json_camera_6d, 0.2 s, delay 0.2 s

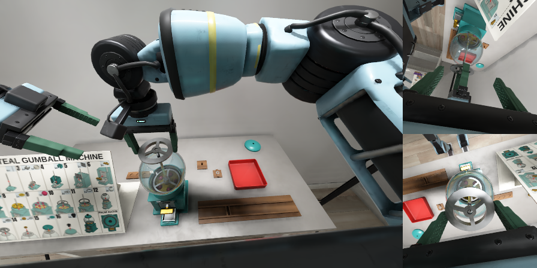R -122 37 358, 0 74 67, -100 4 -5, 91. L -261 2 301, 65 44 62, -25 -65 72, 99. Base. Camera 574, 0 -74 -67
{"right": {"position": [-0.122, 0.037, 0.358], "rotation": [0.064, 0.668, -0.741, -0.998, 0.045, -0.045], "gripper": 0.091}, "left": {"position": [-0.261, 0.002, 0.301], "rotation": [-0.717, 0.621, 0.316, -0.247, -0.650, 0.719], "gripper": 0.099}, "base": [0.000, 0.000, 0.000]}

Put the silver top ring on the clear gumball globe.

{"right": {"position": [-0.122, 0.041, 0.362], "rotation": [0.063, 0.668, -0.741, -0.998, 0.045, -0.045], "gripper": 0.082}, "left": {"position": [-0.262, 0.002, 0.301], "rotation": [-0.717, 0.621, 0.316, -0.247, -0.650, 0.719], "gripper": 0.099}, "base": [0.000, 0.000, 0.000]}
